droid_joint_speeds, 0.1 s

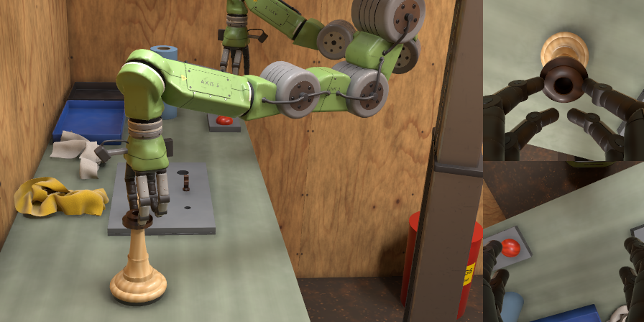R joints 4 -12 95 35 106 163 12, 504 -225 217, 0 0 -100, 0 100 0, 126, tips 18 -74 147, 18 74 147, -18 74 147, -18 -74 147. L joints 45 22 62 23 51 -137 134, 461 577 172, -2 1 -100, 60 -80 -2, 38, tips 18 26 147, 18 -28 147, -18 -12 143, -18 12 143. Torso joints 762. Base. Camera 47 1624 735, 21 -90 -38, -97 -24 4

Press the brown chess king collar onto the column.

[0.00, 0.00, 0.00, 0.00, 0.00, 0.00, 0.00, 0.00, 0.000, 0.000, 0.000, 0.000, 0.000, 0.000, 0.000, 0.000, 0.000, 0.000, 0.000, 0.000, 0.00, 0.00, -0.02, 0.01, -0.01, 0.02, -0.02, 0.82, 0.000, 0.000, 0.000, 0.000, 0.000, 0.000, 0.000, 0.000, 0.000, 0.000, 0.000, 0.000, 0.000, 0.000, 0.000, 0.00]
